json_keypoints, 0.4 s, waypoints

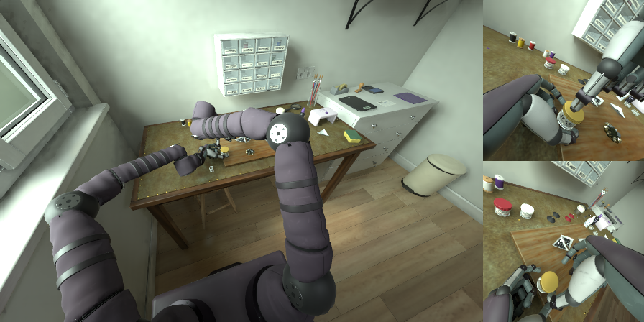R 703 -145 93, 0 0 -100, 53 -85 0, 42, tips 15 2 140, 15 82 140, 6 35 80, -9 32 70, -22 32 62. L 706 -134 30, 8 -90 -42, -100 -9 0, 34, tips 15 -7 140, 15 -77 140, 7 -35 79, -9 -33 69, -22 -32 62. Camera 51 -25 628, 67 -22 -71, -31 -95 0
{"right": {"points": [703.4, -144.7, 212.8, 686.8, -118.4, 92.8, 719.5, -171.3, 92.8], "thumb": [15.4, 1.5, 139.7], "index": [14.9, 82.5, 140.4], "middle": [6.3, 34.9, 80.2], "ring": [-8.7, 32.5, 70.5], "little": [-22.4, 31.8, 62.3]}, "left": {"points": [696.1, -25.7, 81.1, 679.3, -136.5, 30.5, 732.7, -131.6, 30.5], "thumb": [15.3, -7.1, 139.7], "index": [14.8, -76.5, 140.5], "middle": [6.8, -34.8, 78.8], "ring": [-8.7, -32.6, 68.9], "little": [-22.4, -32.0, 61.7]}}

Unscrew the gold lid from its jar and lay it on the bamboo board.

{"right": {"points": [703.7, -142.4, 208.9, 687.2, -115.8, 88.9, 719.9, -168.8, 88.9], "thumb": [15.4, 1.6, 139.7], "index": [15.0, 82.9, 140.5], "middle": [6.3, 34.9, 79.6], "ring": [-8.7, 32.5, 70.7], "little": [-22.3, 31.7, 61.8]}, "left": {"points": [695.8, -25.9, 79.7, 679.9, -136.6, 29.0, 731.7, -131.9, 29.1], "thumb": [15.3, -9.3, 139.7], "index": [14.9, -74.1, 140.5], "middle": [6.8, -35.1, 78.9], "ring": [-8.7, -32.5, 69.3], "little": [-22.4, -31.8, 63.1]}}
